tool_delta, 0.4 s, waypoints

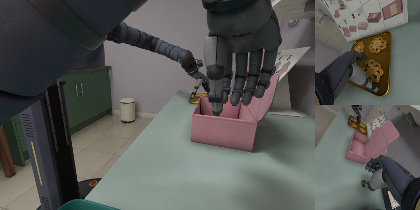R 103 59 237, 5 100 7, 63 -9 77, 36, tips 15 21 124, 22 72 126, 4 72 125, -12 73 122, -28 75 109. L 239 178 815, 1 100 0, -94 1 -33, 96, tips 15 12 123, 21 -104 125, 4 -106 126, -12 -107 122, -28 -104 102. Base. Camera 1011, 0 27 96, 100 -1 0

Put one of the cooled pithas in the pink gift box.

R500500500500500500501t500500500i500500500m500500500r500499500l500500500 L499501512500500500500t500500500i500498500m500500500r500500500l501500500 B500500500
